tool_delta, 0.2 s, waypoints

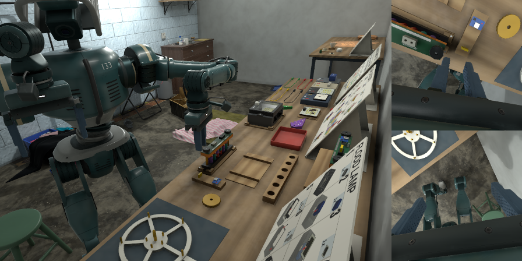R -322 245 494, 0 100 0, -80 0 -59, 110. L -8 403 728, 0 100 0, -40 0 -92, 24. Base. Camera 1328, -3 44 90, 100 6 0

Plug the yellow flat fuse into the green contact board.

R500500500 L499514509499500455500 B500500500
